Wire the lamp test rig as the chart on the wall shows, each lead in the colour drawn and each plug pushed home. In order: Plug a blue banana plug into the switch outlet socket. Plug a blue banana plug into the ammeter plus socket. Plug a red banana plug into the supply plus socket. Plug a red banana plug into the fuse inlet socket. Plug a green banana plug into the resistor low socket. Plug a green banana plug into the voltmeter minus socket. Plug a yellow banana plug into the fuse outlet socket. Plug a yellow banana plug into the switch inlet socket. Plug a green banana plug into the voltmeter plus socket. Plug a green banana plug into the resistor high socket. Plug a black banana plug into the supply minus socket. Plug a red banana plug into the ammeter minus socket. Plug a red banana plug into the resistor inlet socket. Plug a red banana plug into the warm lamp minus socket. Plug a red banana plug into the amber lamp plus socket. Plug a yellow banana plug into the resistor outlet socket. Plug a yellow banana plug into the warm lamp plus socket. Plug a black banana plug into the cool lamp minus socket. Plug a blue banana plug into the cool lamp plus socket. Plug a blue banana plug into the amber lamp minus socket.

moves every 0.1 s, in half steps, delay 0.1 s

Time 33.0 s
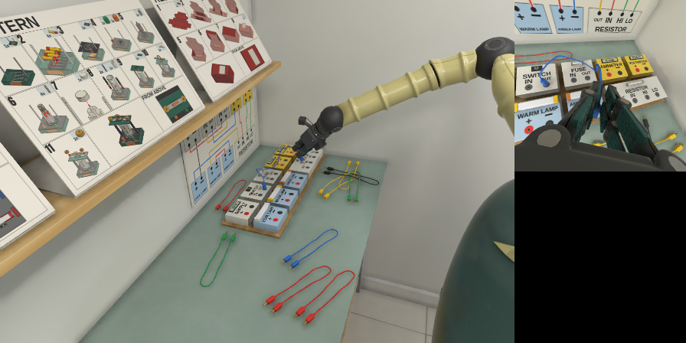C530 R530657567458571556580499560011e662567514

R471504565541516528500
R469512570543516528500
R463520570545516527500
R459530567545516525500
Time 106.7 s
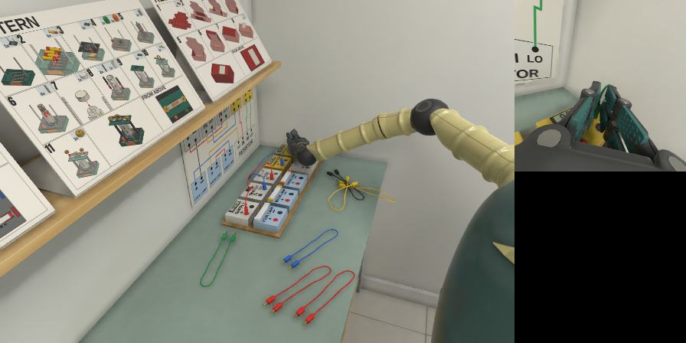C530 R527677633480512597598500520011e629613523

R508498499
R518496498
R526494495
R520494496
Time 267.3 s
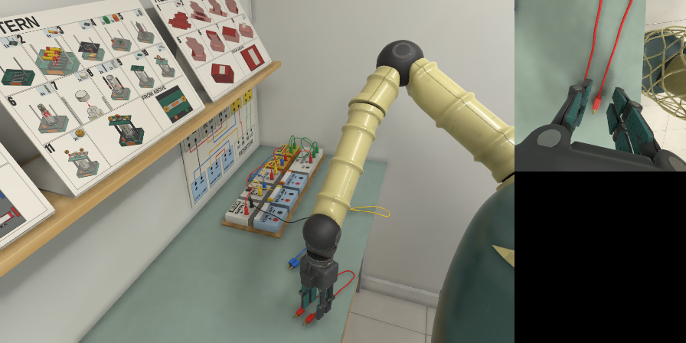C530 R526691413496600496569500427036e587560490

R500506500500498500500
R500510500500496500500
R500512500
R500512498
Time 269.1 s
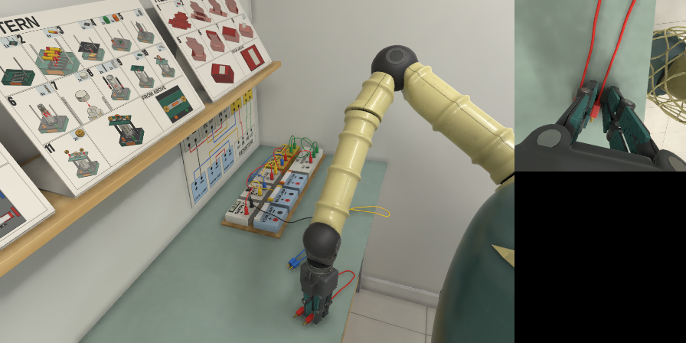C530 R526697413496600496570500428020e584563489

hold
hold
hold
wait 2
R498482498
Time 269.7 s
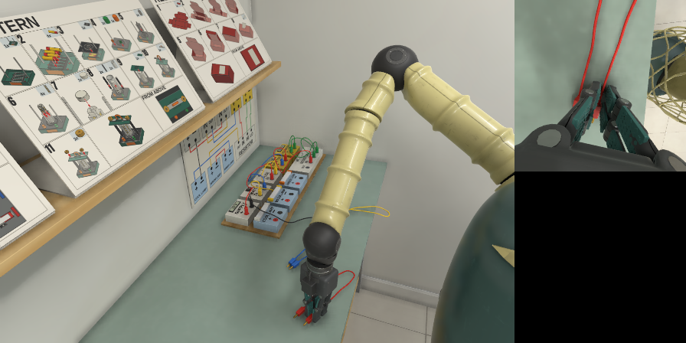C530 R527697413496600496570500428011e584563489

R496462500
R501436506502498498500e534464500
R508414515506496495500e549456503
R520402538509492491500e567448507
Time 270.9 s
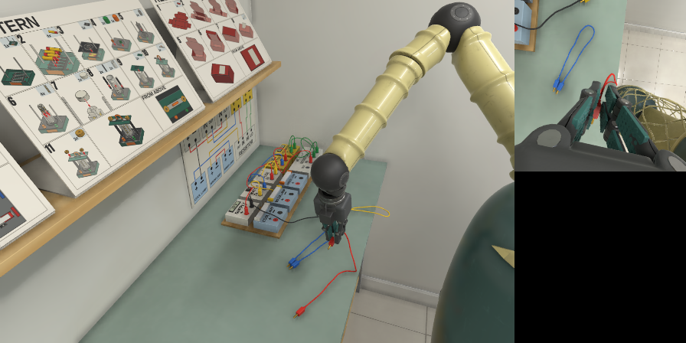C530 R545659449516595526585500447011e619539491

R557488605528482483500e541478492
R555490603531482485500e540480494
R553492603531480487500e538482494
R555492603531480489500e540484494
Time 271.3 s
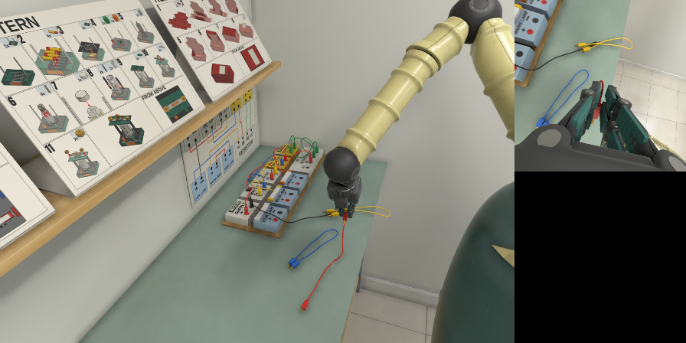C530 R557656472521586547592500460011e630535491

R555492603531480491500e542488496
R551492603533480490500e540490498
R545494604533480490500e534496500
R525496606531480493500e520500502
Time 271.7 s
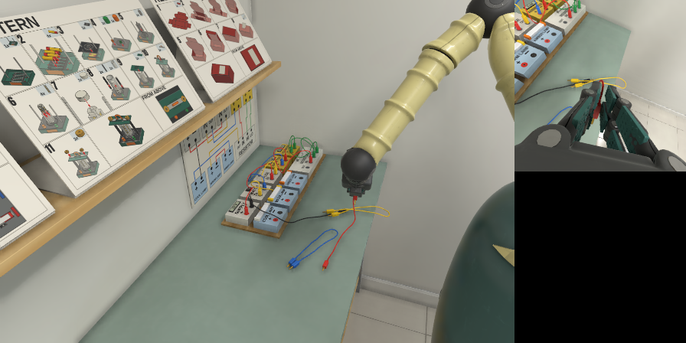C530 R570655497517569570597500476011e642533491

R503500608532480495500e501508506
R473502603532480495500e471514509
R445504592532480497500e441518508
R415504575534480498500e414522505
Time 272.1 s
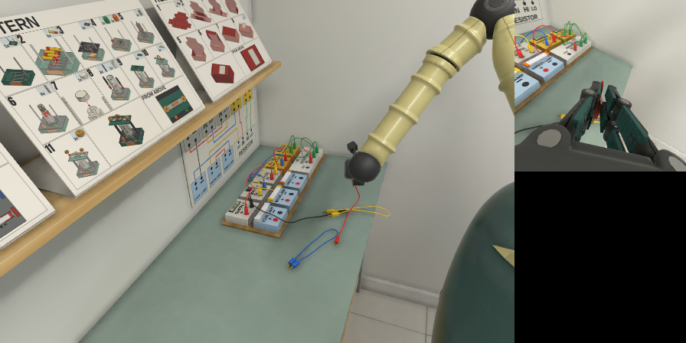C530 R570655518510553584599500488011e641534492

R395504555534480498500e396528501
R383508538532480501500e385534496
R378514529530478501500e381542492
R382526525530478503500e383554494
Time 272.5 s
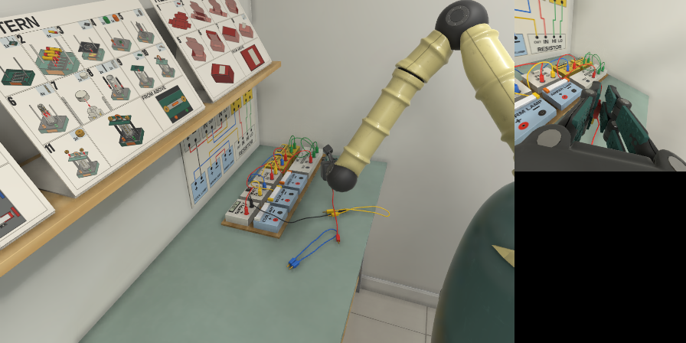C530 R548656531498532595600500502011e619540492

R392538521530480503500e389566496
R413552517524482503500e403572500
R437562511519486504500e420574502
R464562506512490503500e442566506
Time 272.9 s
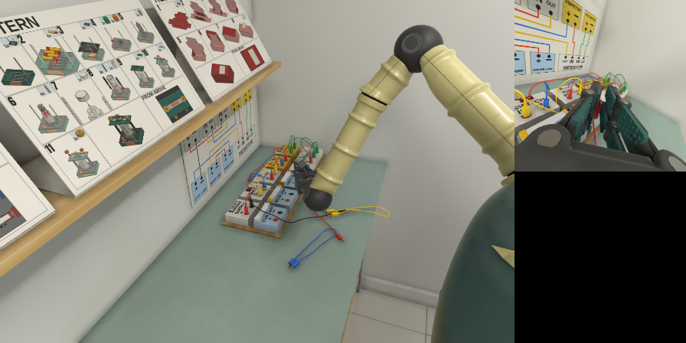C530 R524665537484510598599500516011e592558491

R484558502508494501500e461556508
R492546499e475540507
R496530498e486526505
R500514500
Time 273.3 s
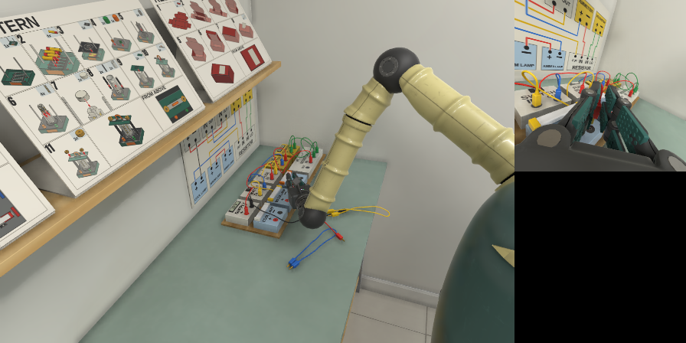C530 R520676537480505598598500520011e586567493

hold
R500500498
hold
hold
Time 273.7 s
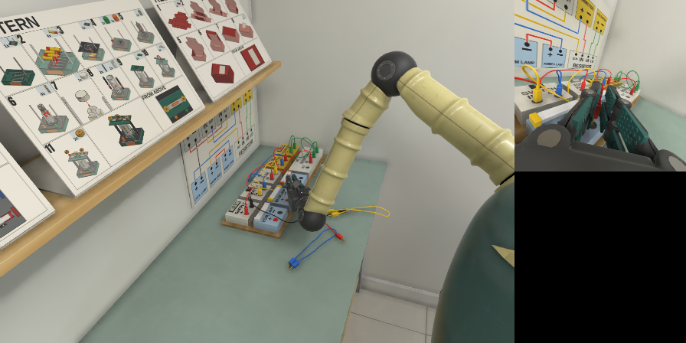C530 R520677537480505598598500520011e585567493

R500500500
R502502500
R504504502
R502504502
R502504500
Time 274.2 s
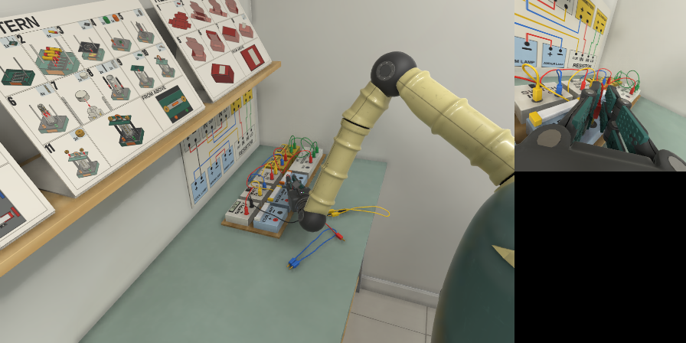C530 R521678537480505598598500520011e585568493

R502504498
R500504500
R500504500
R500506500
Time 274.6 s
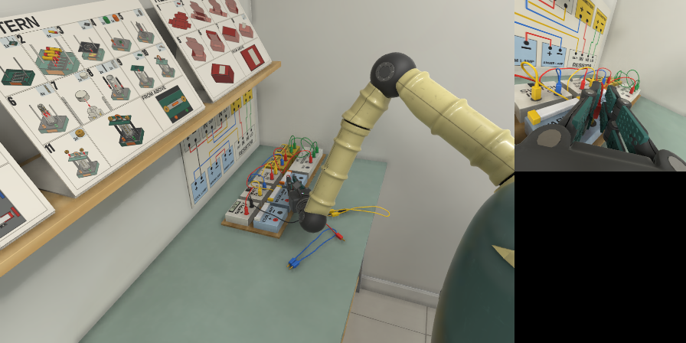C530 R521679537480505598598500520011e585568493

R500508500
R502512500
R502518500e490508497
R500502500500500500500e500500500
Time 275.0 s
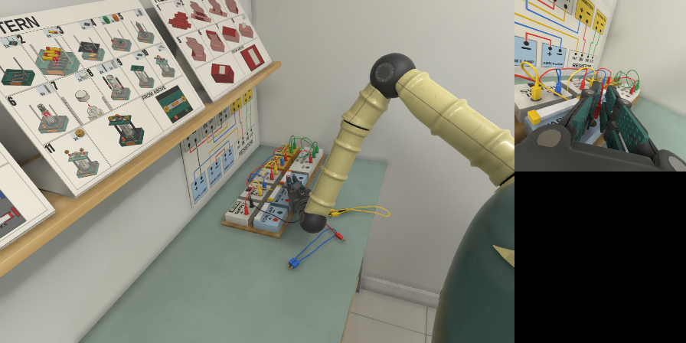C530 R521679537480503598598501520011e584569492

R500502502496500498500
R500502502496500498500
hold
hold
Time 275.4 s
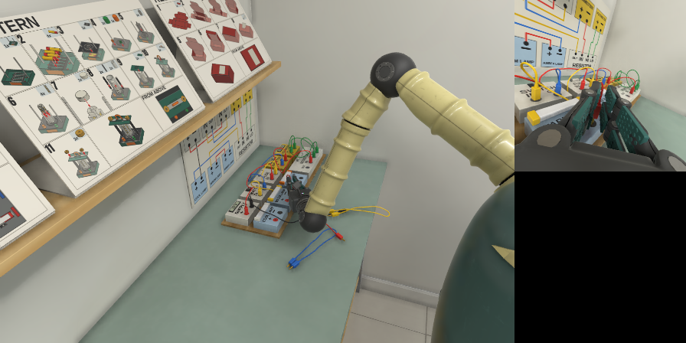C530 R521679538480505598598501520011e585568493

hold
hold
hold
R500504500498500498500
R500506500
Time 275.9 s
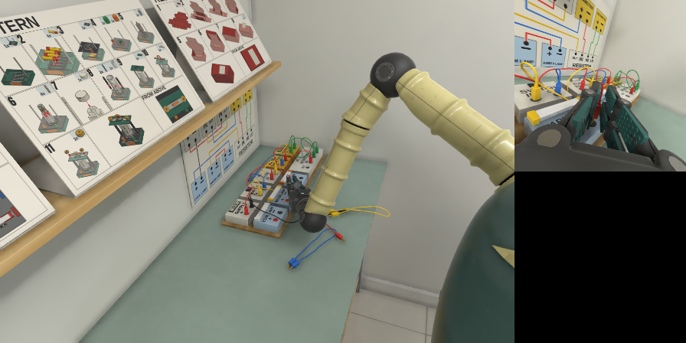C530 R521679538480505598598500520011e585568493

hold
hold
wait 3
R502504500
R502504500
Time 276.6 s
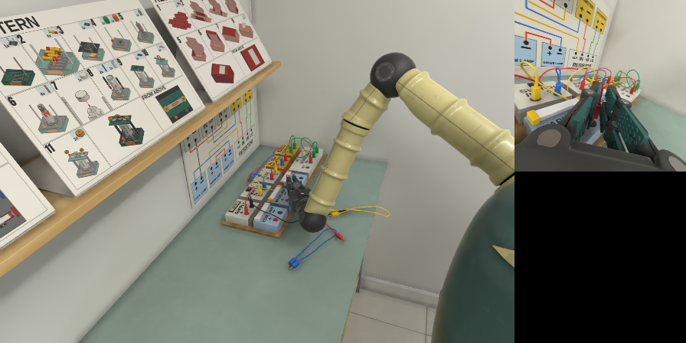C530 R521679538480505598598500520011e585568493

R500504498
R500504498
R502506498500498498500
R502504498500498500500
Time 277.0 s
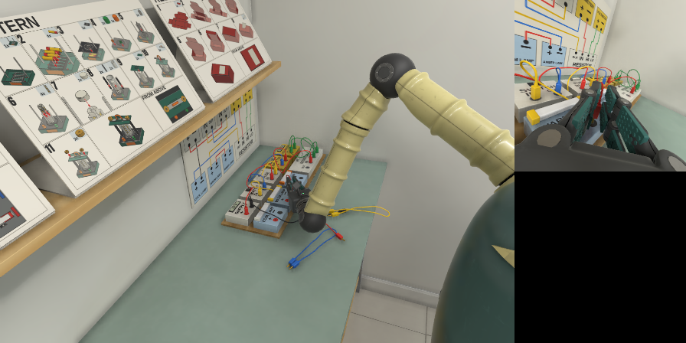C530 R521679538480505598598500520011e585569493

R500504500
R500506500500500500500
hold
R498506500
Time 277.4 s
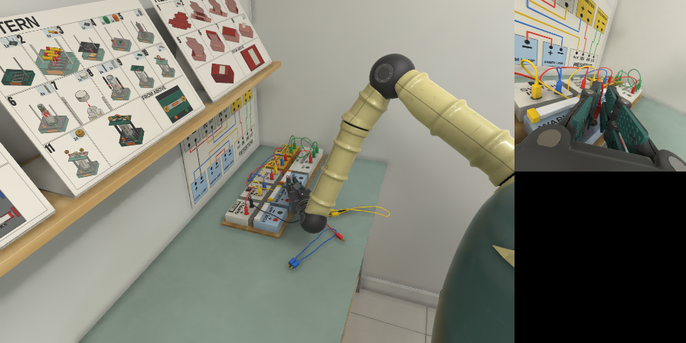C530 R521680538479504598598501521011e584569493

R498506500500500500500
hold
R498506500
hold
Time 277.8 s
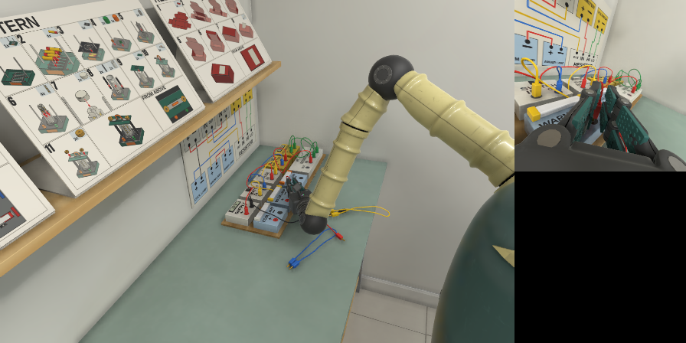C530 R521681538479504598598501521011e584570493

R500508500
hold
R498510500
hold
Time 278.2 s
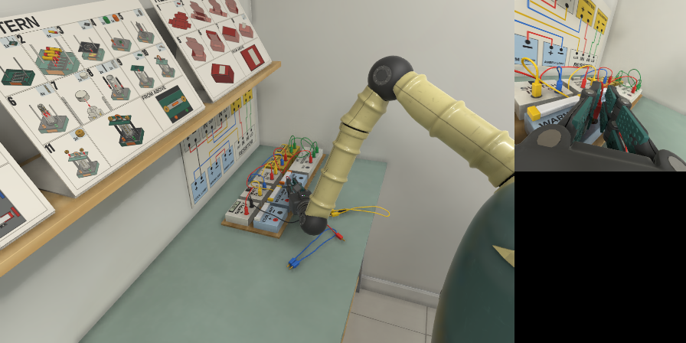C530 R521681538479503598598501521011e583570493

R498510500500500500500
hold
R500508500500500500500
hold
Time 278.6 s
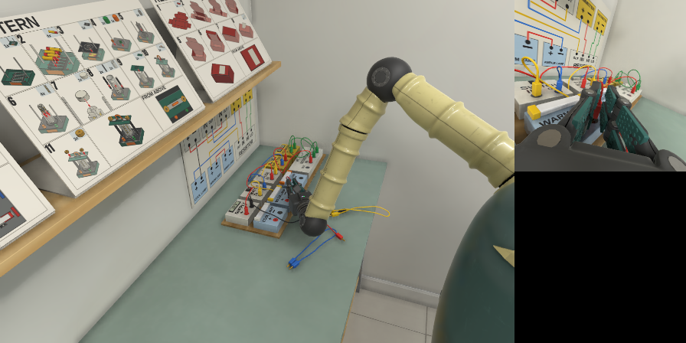C530 R521681538479502598598501521011e583571493

R500508502500500500500
hold
R500500500
hold
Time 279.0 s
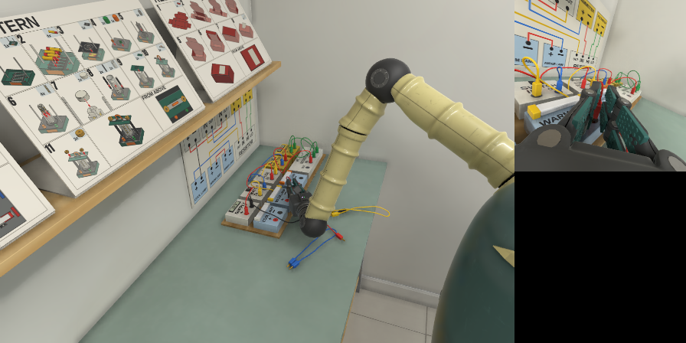C530 R521681537479500598598501521011e582572492

hold
hold
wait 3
R500502500
R498504500e487498489
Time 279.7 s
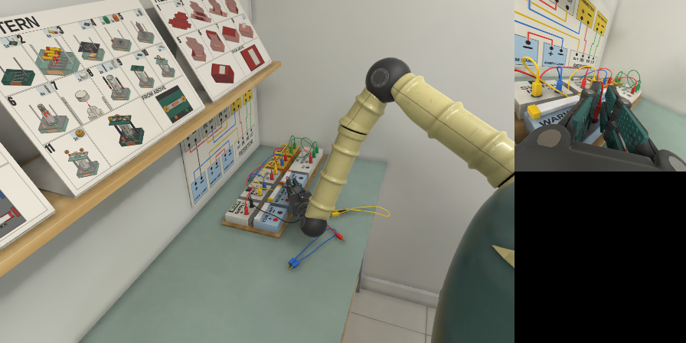C530 R521681538479501598598501521011e582571492

R498506500e478496482
R498510500e478496480
R500512500e482502486
R500514500e491504495
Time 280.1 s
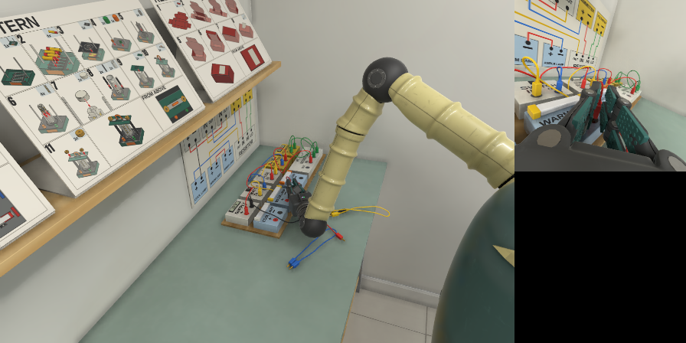C530 R521681537479500598598500521011e578570489

R500514500
R500514502
R498516502
R498520502
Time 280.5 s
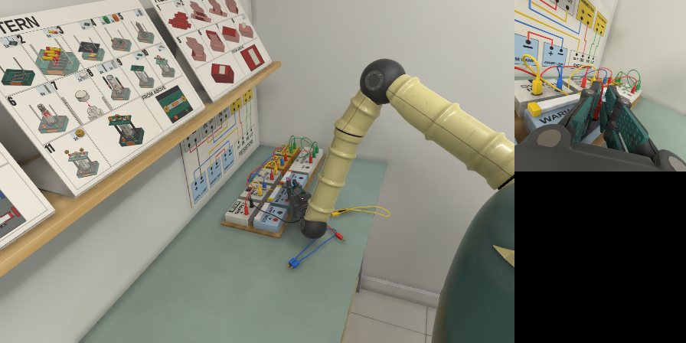C530 R521682537479500598598501521011e577571488

R498502502500500500500
R498502502496500498500
hold
hold
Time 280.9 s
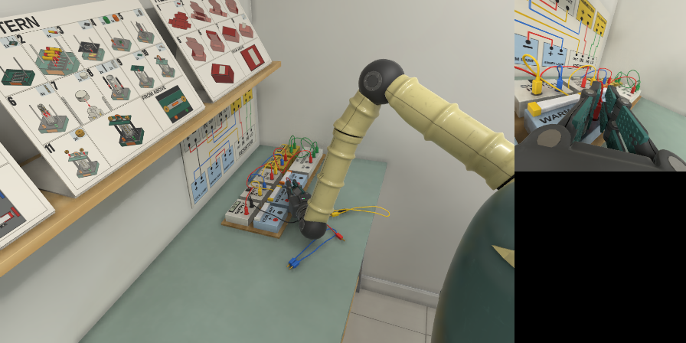C530 R521682537479500598598500521011e577570488

hold
R500504502500500500500
R500500500
hold
